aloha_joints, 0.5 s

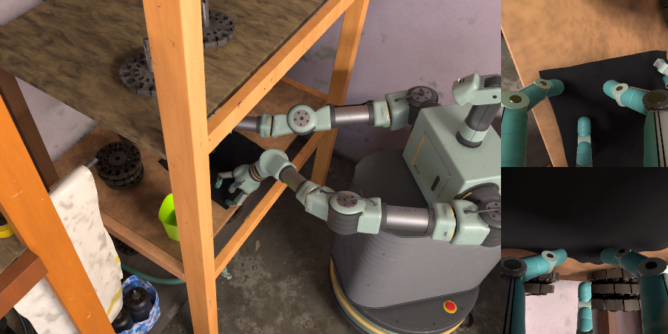R joints 78 6 53 17 122 56 94, 819 -390 602, 64 -14 -75, 55 77 33, 49, tips 0 -32 146, 27 15 146, -29 17 147. L joints 87 -14 -102 54 -135 64 39, 654 -199 604, 56 -25 -79, 72 -32 62, 56, tips 0 34 146, 31 -19 148, -33 -19 148. Torso joints 43. Camera 817 760 1920, -15 -61 -77, -98 21 3
[1.515, -0.237, -1.772, 0.946, -2.361, 1.113, 0.686, 0.40, 0.000, 0.034, 0.146, 0.031, -0.019, 0.148, -0.033, -0.019, 0.148, 1.356, 0.113, 0.928, 0.304, 2.130, 0.974, 1.644, 0.34, 0.000, -0.032, 0.146, 0.027, 0.015, 0.146, -0.029, 0.017, 0.147, 0.043]

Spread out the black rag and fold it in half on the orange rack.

[1.534, -0.229, -1.765, 0.957, -2.348, 1.124, 0.673, 0.39, 0.000, 0.034, 0.146, 0.033, -0.021, 0.148, -0.028, -0.021, 0.148, 1.370, 0.119, 0.849, 0.308, 2.181, 1.014, 1.645, 0.42, 0.000, -0.038, 0.147, 0.034, 0.020, 0.148, -0.030, 0.018, 0.147, 0.043]
